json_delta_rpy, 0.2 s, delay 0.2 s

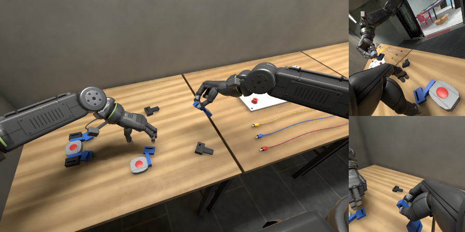R 491 -216 957, -8 60 -80, 99 16 2, 2, tips 13 30 104, 18 45 105, 3 45 105, -9 36 47, -18 35 43. L 462 -13 873, -14 -10 -99, 21 97 -12, 60, tips 12 -3 104, 20 -75 105, 5 -75 105, -9 -34 56, -18 -33 50. Base. Camera 129 -24 1346, 64 -19 -74, -29 -96 0

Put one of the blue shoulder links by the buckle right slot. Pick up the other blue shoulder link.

{"right": {"position": {"x": 0.7, "y": 10.4, "z": 2.0}, "rotation": {"roll": 2.3, "pitch": 0.1, "yaw": -0.4}, "grip": 0.00, "thumb": {"thumb_x": -1.1, "thumb_y": -0.5, "thumb_z": 0.8}, "middle": {"middle_x": 0.3, "middle_y": 0.9, "middle_z": 1.0}}, "left": {"position": {"x": 2.9, "y": 8.5, "z": 8.3}, "rotation": {"roll": -2.3, "pitch": 4.5, "yaw": 4.8}, "grip": 0.75}}
